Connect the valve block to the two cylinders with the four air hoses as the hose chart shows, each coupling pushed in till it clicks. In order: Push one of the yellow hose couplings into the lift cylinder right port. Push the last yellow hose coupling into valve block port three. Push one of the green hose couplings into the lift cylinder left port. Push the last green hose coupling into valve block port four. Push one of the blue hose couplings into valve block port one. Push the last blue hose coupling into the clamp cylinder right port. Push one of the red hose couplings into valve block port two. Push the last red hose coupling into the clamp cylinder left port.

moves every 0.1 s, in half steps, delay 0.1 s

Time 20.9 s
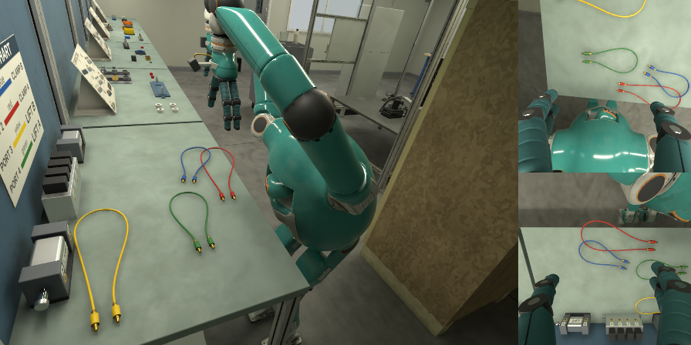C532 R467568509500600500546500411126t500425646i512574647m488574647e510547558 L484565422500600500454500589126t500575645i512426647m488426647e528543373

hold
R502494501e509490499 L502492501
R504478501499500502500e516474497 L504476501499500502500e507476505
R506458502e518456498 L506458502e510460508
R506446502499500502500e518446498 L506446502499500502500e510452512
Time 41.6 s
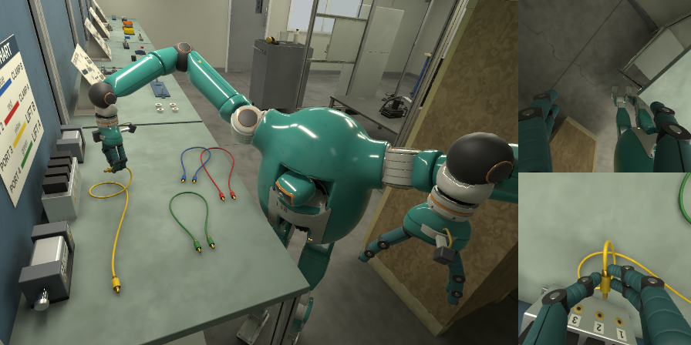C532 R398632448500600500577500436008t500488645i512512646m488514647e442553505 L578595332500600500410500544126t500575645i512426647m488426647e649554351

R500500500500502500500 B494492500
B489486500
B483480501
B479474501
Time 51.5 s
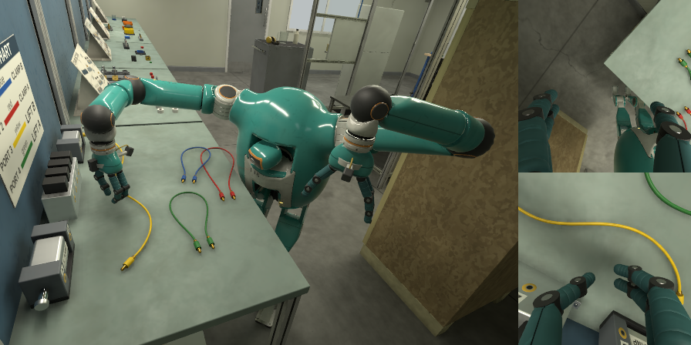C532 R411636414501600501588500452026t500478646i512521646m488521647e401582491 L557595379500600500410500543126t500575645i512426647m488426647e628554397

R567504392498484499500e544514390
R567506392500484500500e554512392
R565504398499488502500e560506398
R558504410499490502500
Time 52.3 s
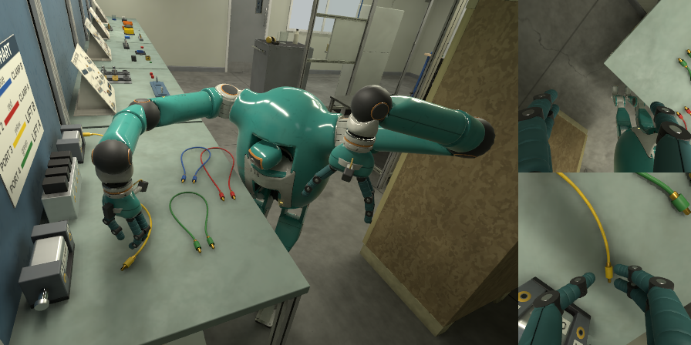C532 R435637377501600501595499468026t500478646i512521646m488521647e424586451 L557595379500600500410500543126t500575645i512426647m488426647e628554397

hold
hold
hold
hold
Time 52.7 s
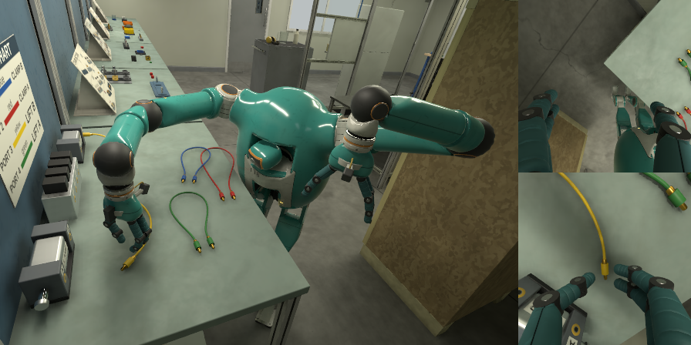C532 R436637375501600501595499468026t500478646i512521646m488521647e426586449 L557595379500600500410500543126t500575645i512426647m488426647e628554397

R500516500
R496534499500498500500
R496554499
R497560497
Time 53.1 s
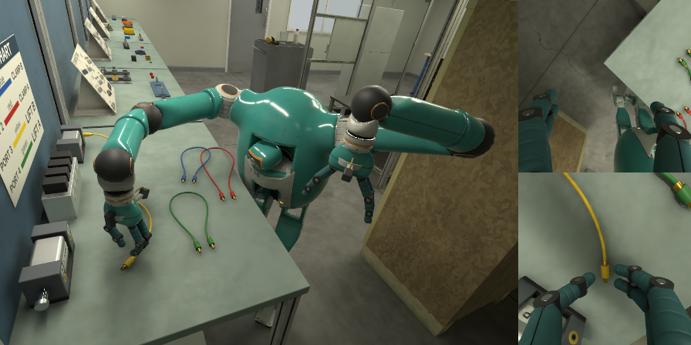C532 R436642375501600501595499469026t500478646i512521646m488521647e426588449 L557595379500600500410500543126t500575645i512426647m488426647e628554397

R498552499497500501500
R500534500
R500516500
R501506498
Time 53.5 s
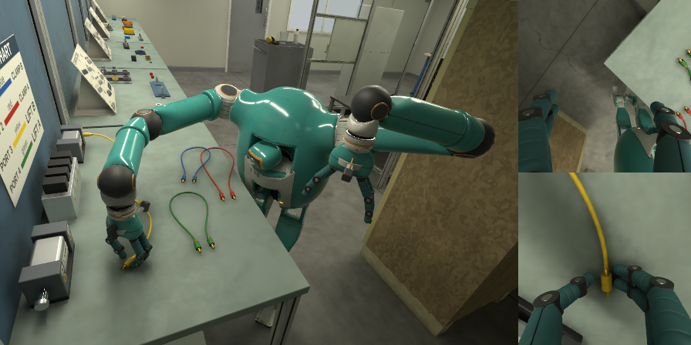C532 R435652375500600500595500469026t500478646i512521646m488521647e426593450 L557595379500600500410500543126t500575645i512426647m488426647e628554397

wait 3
R502502501t500505500i500496500m500495500
R504502499
Rt500505500i500496500m500495500
Rt500505500i500496500m500495500
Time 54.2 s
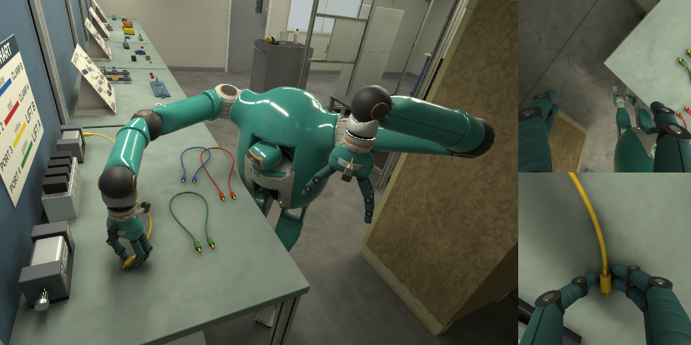C532 R436652375500600499595500469020t500481646i512519646m488518647e426593450 L557595379500600500410500543126t500575645i512426647m488426647e628554397

Rt500505500i500496500m500495500
Rt500505500i500496500m500495500
Rt500500499i500496500m500499500
Rt500499499i500496500
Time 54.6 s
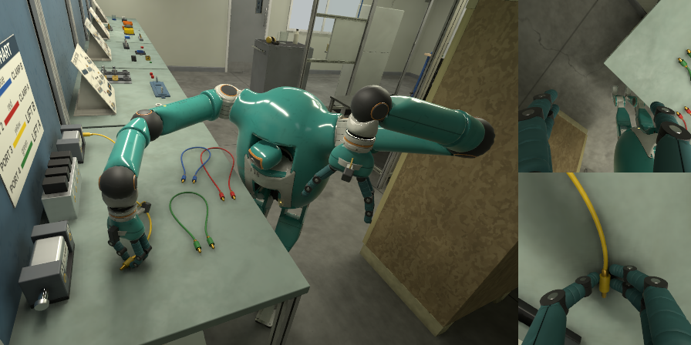C532 R436652375500600499595500469012t500485646i512514646m488514647e426593449 L557595379500600500410500543126t500575645i512426647m488426647e628554397

Ri500495500
Rt500510497i500496498m500493498
Rt500519493i500491496m500487495
Rt500525488i500486493m500481492
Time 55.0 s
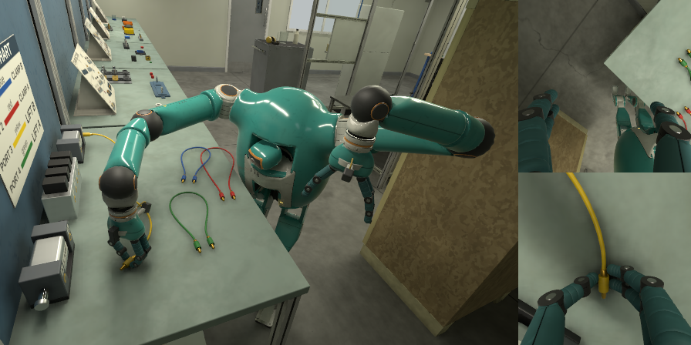C532 R436652375500600499595499469012t500483645i512511647m488513647e426594449 L557595379500600500410500543126t500575645i512426647m488426647e628554397

Ri500484492
hold
R498498499
R497482503
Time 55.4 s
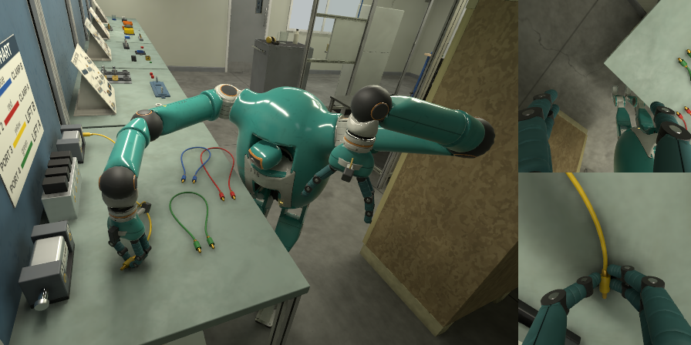C532 R436652375500600499595499469008t500487645i512511646m488513647e426594450 L557595379500600500410500543126t500575645i512426647m488426647e628554397

R495460509e491472507
R488430521500506500500
R477414539500512500500
R462428565501520498500
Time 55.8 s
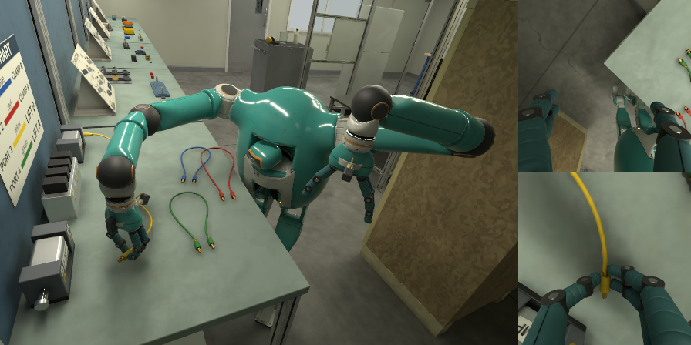C532 R435646376500600499595500468008t500487645i512511646m488513647e424588452 L557595379500600500410500543126t500575645i512426647m488426647e628553398

R447454587503526499500
R439480599502530501500
R439494603502532501500e442488602
R438502605503534499500e449488605
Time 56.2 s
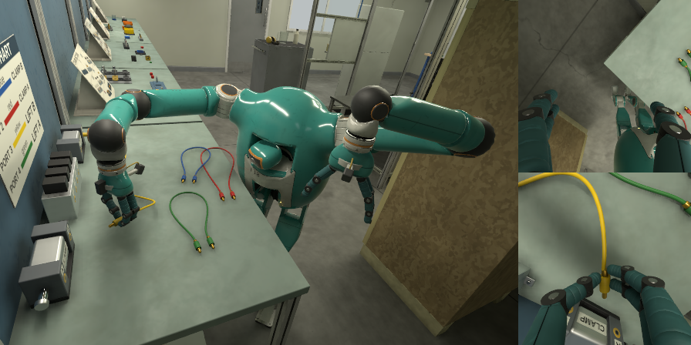C532 R424633394500600499587500451008t500487645i512511646m488513647e411584467 L557595379500600500410500543126t500575645i512426647m488426647e628554398

R437504605501534498500e459488607
R435504604501534498500e468488605
R437502603500534500500e479480605
R439508603503534499500
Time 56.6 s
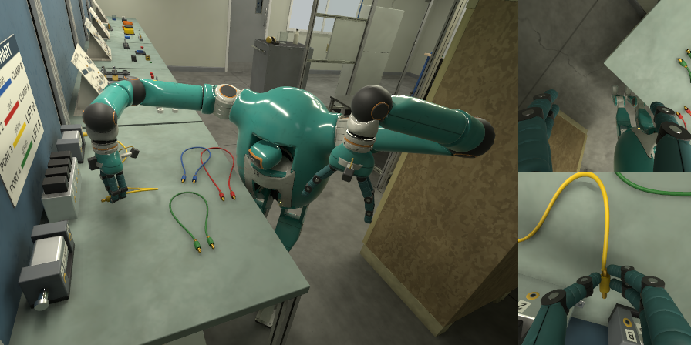C532 R410633416500600499572499431008t500487645i512511646m488513647e402581491 L557595379500600500410500543126t500575645i512426647m488426647e628554398

R439506603503532499500
R437514598503528499500
R434518582500522500500
R434524553500516500500
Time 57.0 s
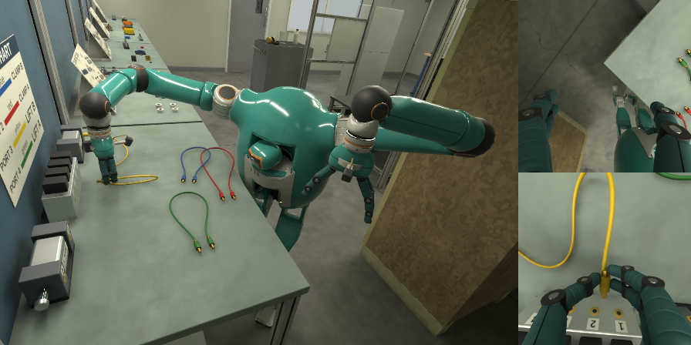C532 R398635436501600500556500417008t500487645i512511646m488513647e400576513 L557595379500600500410500543126t500575645i512426647m488426647e628554398

R438530524502510501500
R450526503
R466520494
R483510494
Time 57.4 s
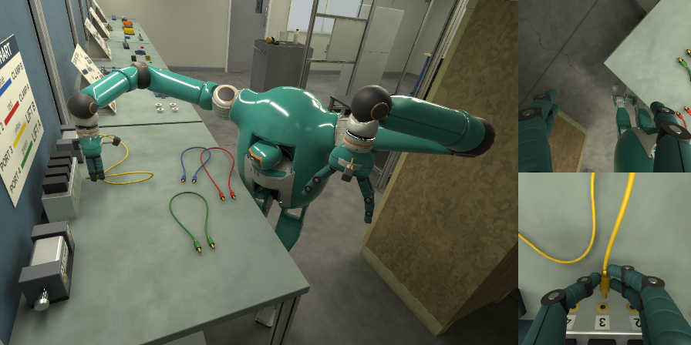C532 R383641445501600501546500411008t500487645i512511646m488513647e400576517 L557595379500600500410500543126t500575645i512426647m488426647e628553398

hold
hold
hold
hold
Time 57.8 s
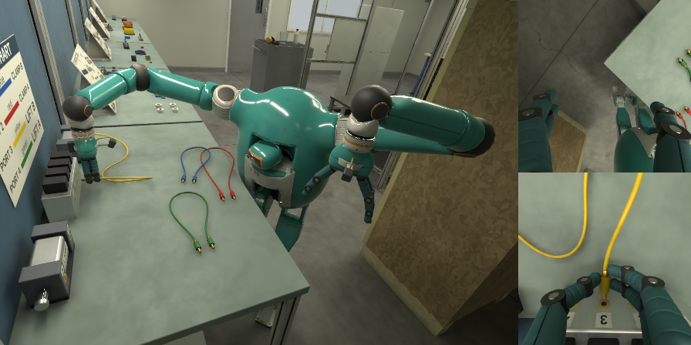C532 R381642444501600501547500411008t500487645i512511646m488513647e400577516 L557595379500600500410500543126t500575645i512426647m488426647e628553398

hold
R494498498497498501500
R490498498
R488498498
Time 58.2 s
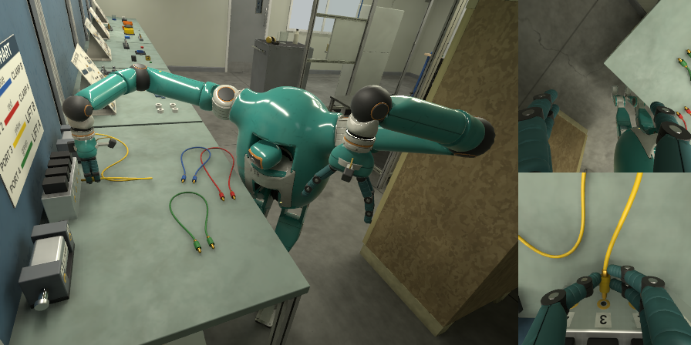C532 R381642444500600500547500412008t500487645i512511646m488513647e400577516 L557595379500600500410500543126t500575645i512426647m488426647e628553398

R491500497
R491500495
R493500495
hold
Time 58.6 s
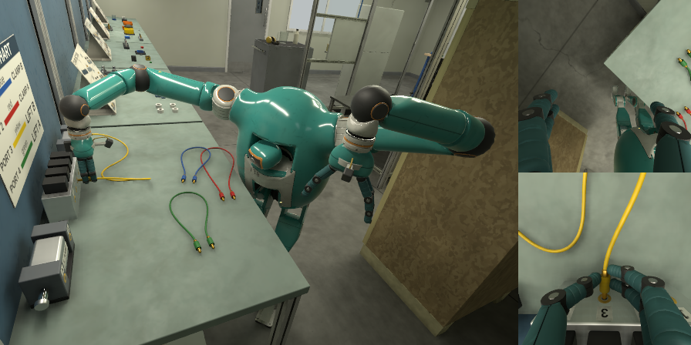C532 R378642443500600500547500412008t500487645i512511646m488513647e400578515 L557595379500600500410500543126t500575645i512426647m488426647e628553398

hold
hold
R492500497
R489500496
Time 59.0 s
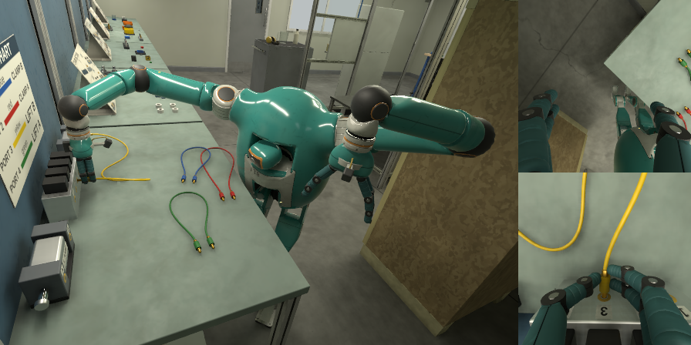C532 R378642443500600500547500412008t500487645i512511646m488513647e400578515 L557595379500600500410500543126t500575645i512426647m488426647e628553398

R487498495
R485498495
R484500492
R482500491
